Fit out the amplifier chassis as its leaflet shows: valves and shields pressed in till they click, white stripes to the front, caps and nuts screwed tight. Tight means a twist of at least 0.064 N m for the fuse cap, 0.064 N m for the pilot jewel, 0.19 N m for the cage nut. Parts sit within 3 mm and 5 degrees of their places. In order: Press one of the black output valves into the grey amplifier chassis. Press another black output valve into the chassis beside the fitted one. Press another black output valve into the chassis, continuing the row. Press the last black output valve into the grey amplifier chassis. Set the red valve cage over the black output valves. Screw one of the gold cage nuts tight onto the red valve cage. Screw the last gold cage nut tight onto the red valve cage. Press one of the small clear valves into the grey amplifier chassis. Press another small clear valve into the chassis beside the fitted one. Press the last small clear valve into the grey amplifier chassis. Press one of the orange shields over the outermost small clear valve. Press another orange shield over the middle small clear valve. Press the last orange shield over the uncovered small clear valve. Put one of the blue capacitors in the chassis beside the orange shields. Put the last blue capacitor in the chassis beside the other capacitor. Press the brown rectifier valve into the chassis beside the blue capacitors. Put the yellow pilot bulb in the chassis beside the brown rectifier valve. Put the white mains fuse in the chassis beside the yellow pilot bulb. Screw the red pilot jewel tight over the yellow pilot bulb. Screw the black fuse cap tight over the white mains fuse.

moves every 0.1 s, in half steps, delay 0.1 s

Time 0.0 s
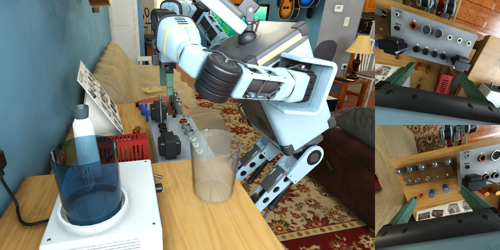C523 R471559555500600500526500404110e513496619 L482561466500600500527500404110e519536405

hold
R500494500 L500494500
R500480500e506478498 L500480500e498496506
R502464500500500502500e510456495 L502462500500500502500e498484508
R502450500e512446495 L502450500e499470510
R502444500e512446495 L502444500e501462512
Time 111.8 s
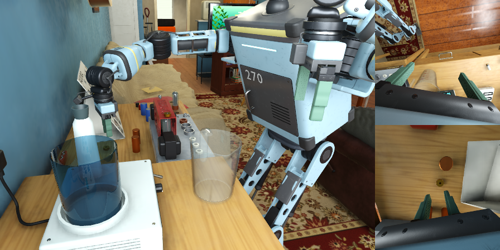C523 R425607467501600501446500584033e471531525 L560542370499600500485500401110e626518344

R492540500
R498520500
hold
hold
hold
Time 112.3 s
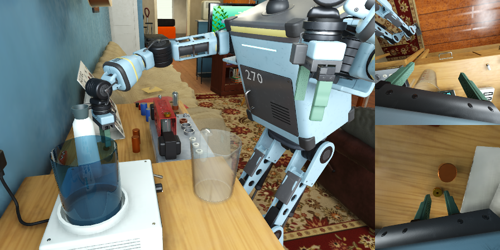C523 R422616468500600500441500581033e472537522 L560542370499600500485500401110e626518344

R498514498500500500507
R496526498
R498528498
R498520498
hold
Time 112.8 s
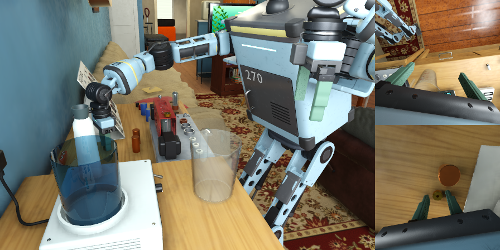C523 R422620468500600500441500581040e473540520 L560542370499600500485500401110e626518344

R500504500
hold
hold
R500500500502500500479
hold
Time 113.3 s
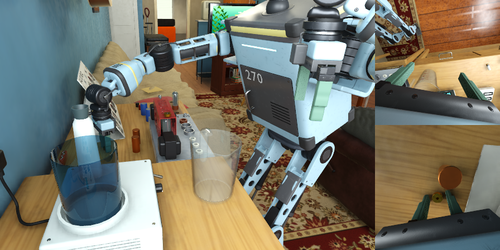C523 R422622468500600500441500581040e473541520 L560542370499600500485500401110e626518344

hold
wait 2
R502500500500500500492
hold
R500500500
hold
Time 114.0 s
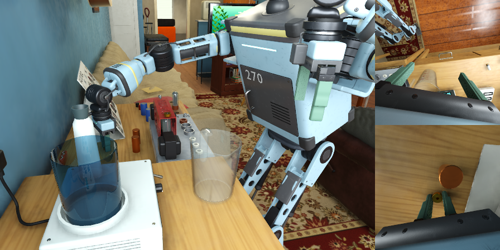C523 R422622468500600501441500581024e473541519 L560542370499600500485500401110e626518344

R500496500
R500480500
R500458502500498500500
R506430504500492500500
R513410511500482500500
R531400522498458500500
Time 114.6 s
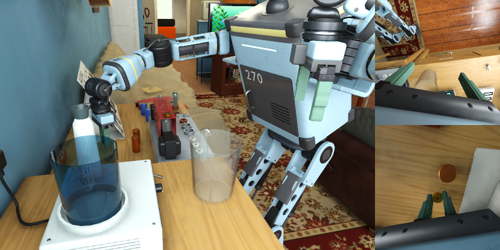C523 R422613468500600501439499579024e472536523 L560542370499600500485500401110e626518344

R546404531500432498500
R556420537500416498500e498444578
R562440537500410498500e502456572
R564448539502406498500e506466568
R564450537502406498500e511472565
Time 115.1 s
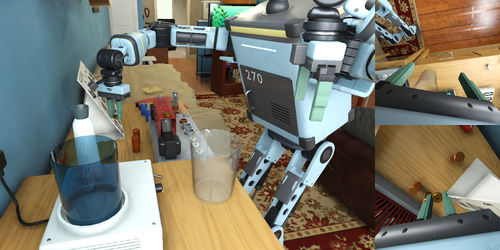C523 R435590476499600500404499529024e470520543 L560542370499600500485500401110e626518344

R566450538500406498500
R566450538500408498500
R566448540502406498500
R566448540502406498500
R566450542500406498500e521480553
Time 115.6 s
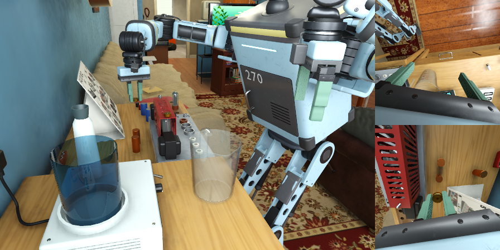C523 R452576486499600500416499446024e474514560 L560542370499600500485500401110e626518344

R566450542500406498500
R564458539502408498500
R558476533502416498500
R543510524502438498500
R529542514500460498500
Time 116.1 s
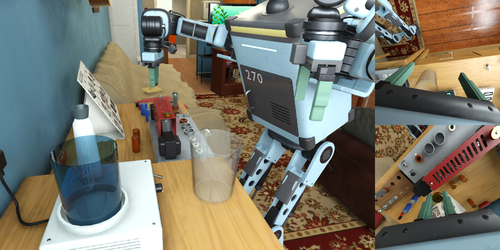C523 R469565497499600500484500401024e479511573 L560542370499600500485500401110e626518344

R514550507500482498500e502512508
R504538502e500508504
R498518500
R500506500
hold
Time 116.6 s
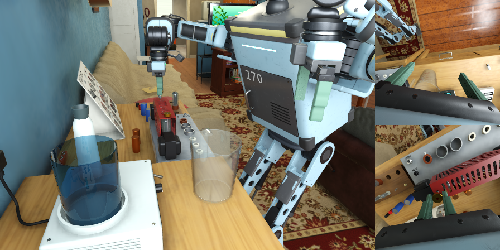C523 R473574499500600500502500400024e480515576 L560542370499600500485500401110e626518344

hold
R500502498
R502504498
R502510498
R500512498
R500510500
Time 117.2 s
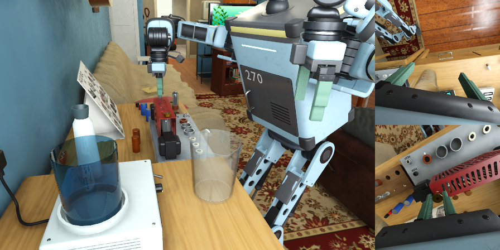C523 R473575499500600500502500400024e479515575 L560542370499600500485500401110e626518344

hold
R500500500
hold
R500500500500502500500
R500506500500516500500
R500510500500532500500
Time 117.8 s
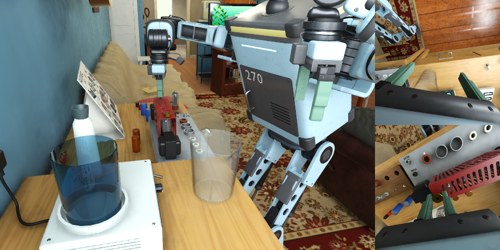C523 R473576499500600500501500400024e479516575 L560542370499600500485500401110e626518344

R500510500500550500500
R500506498500566500500
R500502498500584502500e500492498
R500502498500600500500
R500502498500606500500
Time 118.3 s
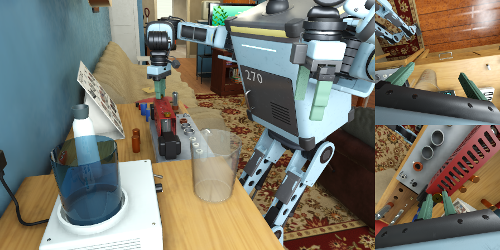C523 R473578499500600500451500413024e479516575 L560542370499600500485500401110e626518344

R500502498500608500500
R500502498500610500500e500496500
R500502498500610500500
R500502498500608500500
R500502498500610502500e500496500
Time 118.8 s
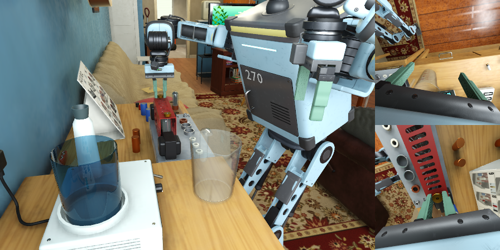C523 R473578499500600500400500495024e479515575 L560542370499600500485500401110e626518344

R500502498500610502500
R500502498500608500500
R500502498500608500500e500494500
R500500498500608500500
R500500498500608500500
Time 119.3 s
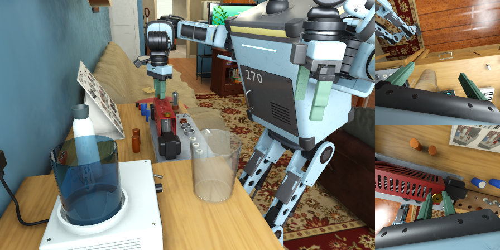C523 R473578499500600501443500582024e479514575 L560542370499600500485500401110e626518344

R500500498500608502500e500496498
R500500498500610502500
R500500498500610500500
R500500498498608500500e502494502
R500500498500608500500
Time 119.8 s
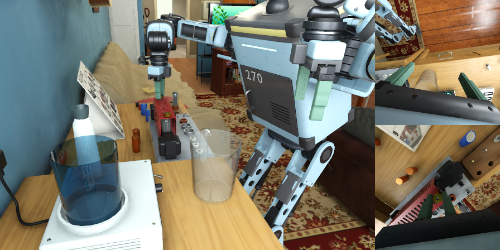C523 R473578499500600501540499591024e479514575 L560542370499600500485500401110e626518344

R500500498500608500500
R500500498500600500500e500498500
R500500498500564500500
R500500498498524502500
hold
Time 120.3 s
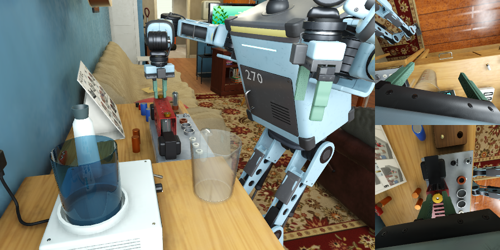C523 R473578499500600501596500528024e479513575 L560542370499600500485500401110e626518344

R500500498500500500500
hold
R500500498500498500514
R500500498498498500509
R500500498
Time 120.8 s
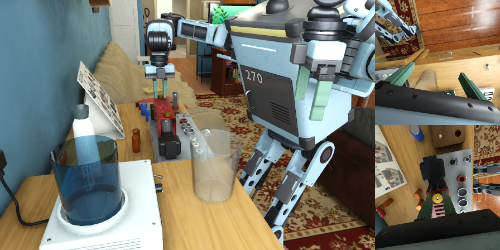C523 R473578499500600501597500526031e479513575 L560542370499600500485500401110e626518344

R500500500500500500500
R500500500500492500500
R500502500500454500500
R500502500500414500500e500500500
R500502500500394500500
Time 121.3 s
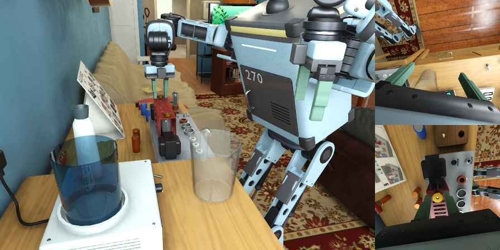C523 R473578499500600500592500540033e479513575 L560542370499600500485500401110e626518344

R500502498500390500500
R500502500500388500500e498504496
R500500500500390500500 Le502500502
R500498500500390500500
R500498500500390500500
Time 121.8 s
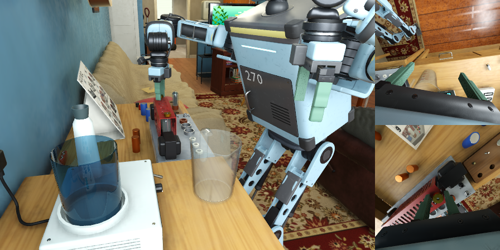C523 R473579499500600500515500599033e479514575 L560543370500600500485500401110e626518344

R500504502500388500500
R500500500500388500500e500502502
R500498500500390500500
R500498500500390500500
R500500500500388500500e500500500
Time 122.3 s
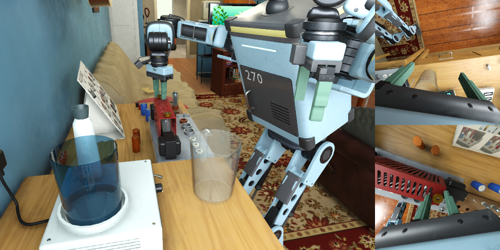C523 R473579498500600500423500564033e479515575 L560542370499600500485500401110e626518344

R500502500500388500500
R500500500500390500500
R500500500500390500500e500502500
R500500500500390500500
R500500500500388500500
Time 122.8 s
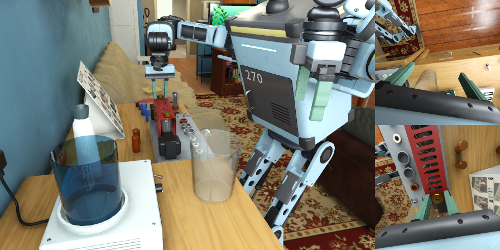C523 R473579498500600500406500466033e479516575 L560542370499600500485500401110e626518344

R500502500500390498500e500502502
R500500500500388500500
R500500500500388500500
R500500500500390500500e500502500
R500500500500390500500
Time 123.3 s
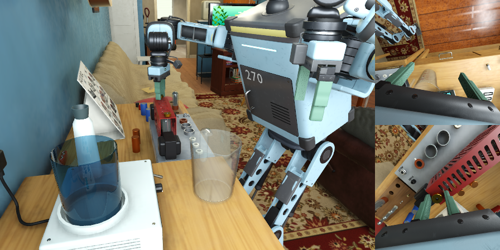C523 R473579498500600500481500402033e479517575 L560542370499600500485500401110e626518344

R500500500500388500500
R502500500502388500500e498500496
R500498500500390500500
R500500500500390500500
R500502500500398500500e500500500
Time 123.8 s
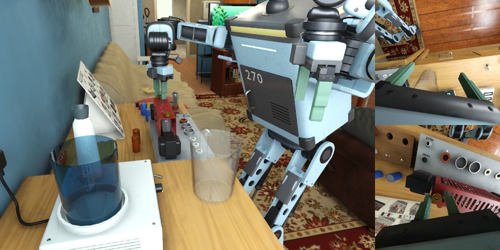C523 R473579498500600500575500434033e479517575 L560542370499600500485500401110e626518344

R500500500500434500500
hold
hold
R500500500500500500500
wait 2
R500500500500500500486
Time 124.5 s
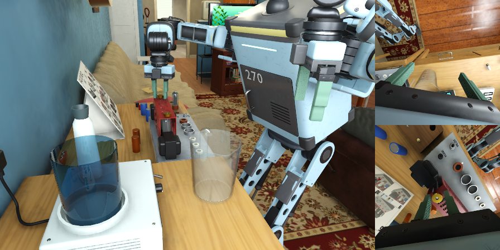C523 R473579499500600500597500477033e479517575 L560542370499600500485500401110e626518344

hold
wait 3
R502500498500500500492
hold
hold
R500500498500546500500
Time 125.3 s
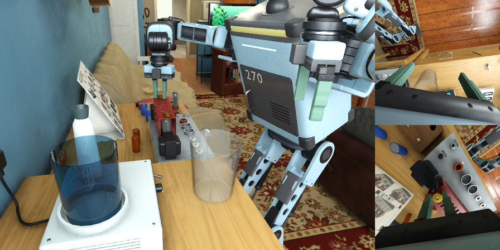C523 R473579499500600500597500477024e479517575 L560542370499600500485500401110e626518344

R500500500500592500500
R500500500500610500500e500496500
R502500500500612500500
R502502500500610500500
R502502500500610500500e500496498
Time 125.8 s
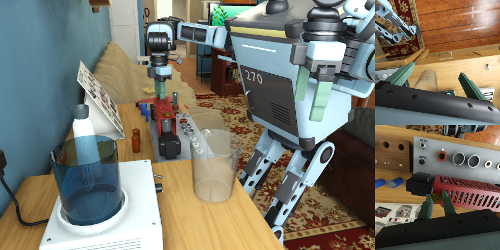C523 R473579499500600500548500412024e479517575 L560542370499600500485500401110e626518344

R502502500500612500500
R502502498500610500500
R502502498500610500500e500494500
R502502498500610500500
R500502498500612500500
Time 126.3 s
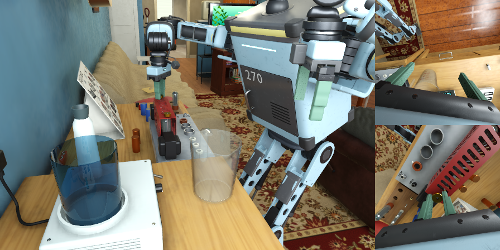C523 R473579499500600501449500414024e479516575 L560542370499600500485500401110e626518344

R500502498500612500500
R500502498498612500500e502496502
R500502496498610500500
R498502496500610500500
R498502496500610500500e498496496
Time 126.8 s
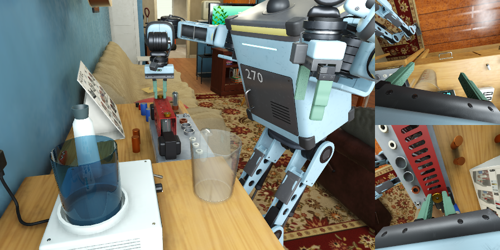C523 R473579499500600500400500500024e479515575 L560542370499600500485500401110e627517344

R498502498500612502500
R498502498500610502500
R498500498500610502500e500496498
R498500498500612502500
R496500498500612502500
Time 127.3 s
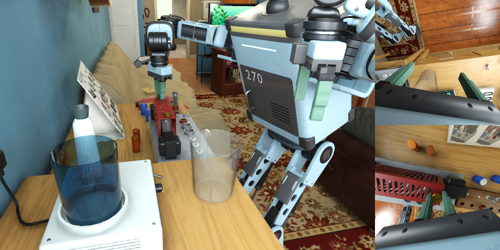C523 R473579499500600500449500586024e479515575 L560542370499600500485500401110e626518344

R496500498500612500500e500492498
R496500500500612500500
R496500500500612502500
R498500500500612502504
R498500500500610500500e500494496
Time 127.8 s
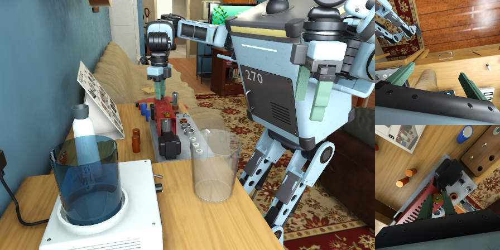C523 R473579499500600500548500588024e479514575 L560542370499600500485500401110e626518344

R498500500500610500500
R498500500500602500500
R498500500500564500500
R498500500500524500500
hold
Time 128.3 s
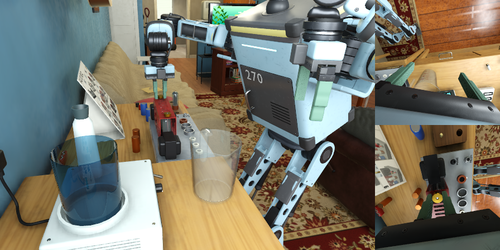C523 R473579499500600500596500527024e479513575 L560542370499600500485500401110e626518344

hold
R498500500500500500515
R498500500500500500509
hold
hold
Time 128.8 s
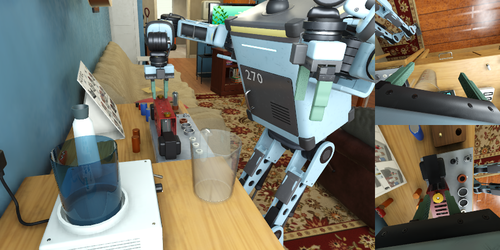C523 R473579499500600500597500526033e479513575 L560542370499600500485500401110e626518344

R502500500502490500500
R500500500500450500500e500496498
R500500500500406500500
R500498500500386500500
R500500500500382500500e500502502
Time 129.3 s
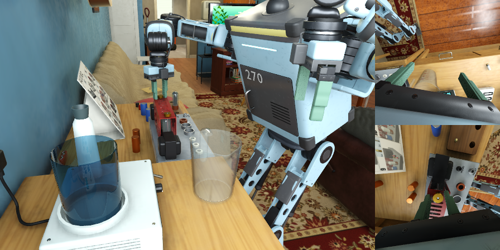C523 R473579499500600500574500567033e479513575 L560542370499600500485500401110e626518344

R500500500500380500500
R500500500500380500500
R500500500500380500500e500502502
R500500500500382500500
R502500500500382500500
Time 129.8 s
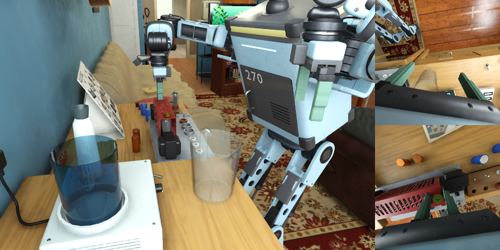C523 R473579499500600500473500596033e479514575 L560542370499600500485500401110e626518344

R500500500500382500500e500502500
R500500500500382500500
R500500500500380500500
R500500500500380498500e500504502
R500500500500380498500
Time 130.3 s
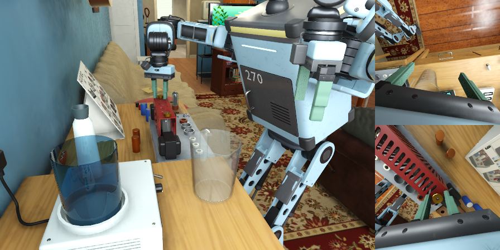C523 R473579499500600500402500519033e479516575 L560542370499600500485500401110e626518344

R500500500500380500500e500498500
R500502500500382500500
R498500500500382500500
R498500500500382500500e500502500
R500500500500380500500
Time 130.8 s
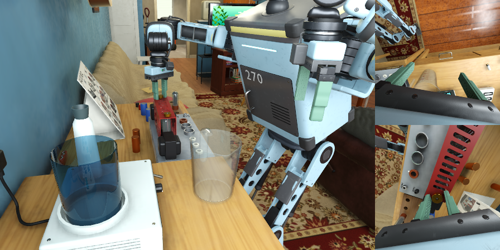C523 R473579499500600500440500420033e479516575 L560542370499600500485500401110e626518344

R502500500500380498500
R500502500500380498500e500500500
R498500500500382500500
R500498500500382500500
R502500500500380500500e500502500
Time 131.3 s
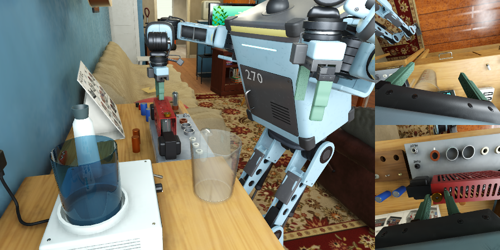C523 R473579498500600500545500411033e479517575 L560542370499600500485500401110e626518344

R500500500500380500500
R500500500500390500500
R500500500500430500500
hold
hold
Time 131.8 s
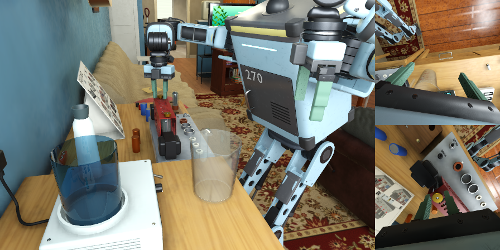C523 R473579499500600500597500477033e479518575 L560542370499600500485500401110e626518344

hold
R500500500500500500486
hold
hold
R500500500
hold
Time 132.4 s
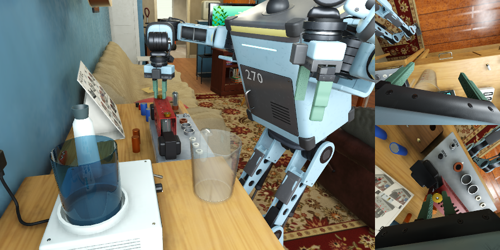C523 R473579499500600500597500477023e479518575 L560542370499600500485500401110e626518344

R500500500500500500494
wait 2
R500500500500546500500e500494498
R500502500500592500500
R500502500500608500500
R500502500500610500500e500496500
R502502500500612500500
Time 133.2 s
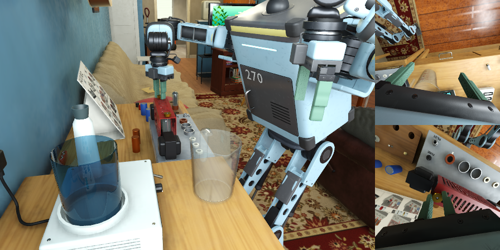C523 R473579499500600500572500431023e479518575 L560542370499600500485500401110e626518344

R502502500500610500500
R502502500500610500500e500496498
R502502500500610500500
R502502500500610500500
R502502500500610500500e500496498
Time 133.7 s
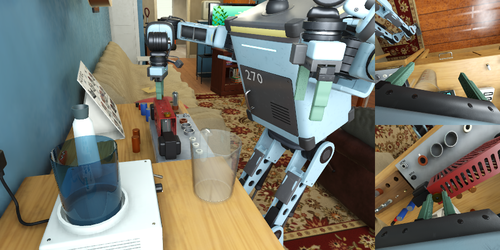C523 R473579499500600500477500403023e479516575 L560542370499600500485500401110e626518344

R502502500500612500500
R502502500500610500500
R502502498500610500500e500496500
R502502498500612500500
R500502498500612500500
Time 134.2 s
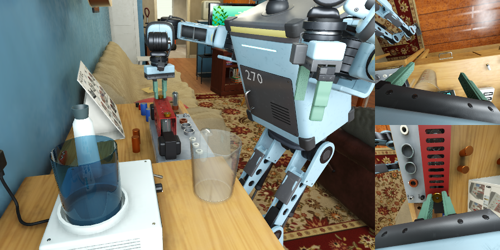C523 R473579499500600500405500469023e479516575 L560542370499600500485500401110e626518344

R500502498500612500500e500496500
R500502498500610500500
R500502498500610500500
R500502498500612500500
R498502500500612500500e500494496
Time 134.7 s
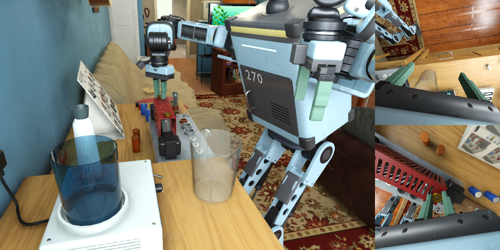C523 R473579499500600500425500566023e479515575 L560542370499600500485500401110e626518344

R498502500500610500500
R498502500500612500500
R498502500500610500500e500496498
R498502500500610500500
R498502502500612500500
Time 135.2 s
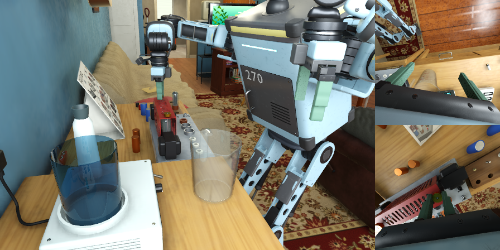C523 R473579499500600500518500598023e479514575 L560542370499600500485500401110e626518344

R498502502500612500500e500498498
R498502502500610500500
R498502502500602500500
R498502502502566500500
hold
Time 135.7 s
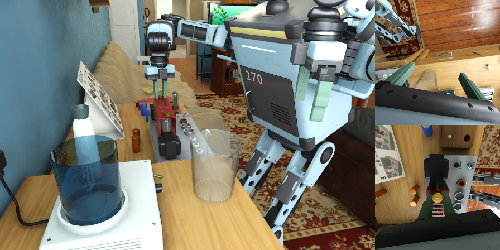C523 R473579499500600500593500537023e479514575 L560542370499600500485500401110e626518344

R500502502500504500500
hold
hold
R500502502500500500514
R500502502500500500511
